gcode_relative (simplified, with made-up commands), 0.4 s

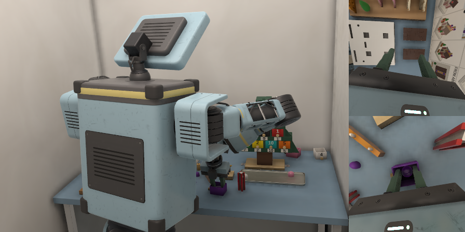R 308 -110 26, 26 3 -97, 13 -99 0, 30. L 343 230 192, -4 31 -95, 99 12 0, 62. Base. Camera -937 -794 765, 78 55 -28, 55 -83 -8

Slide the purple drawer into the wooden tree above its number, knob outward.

T1 G91 G1 X-0.2 Y0.0 Z6.7
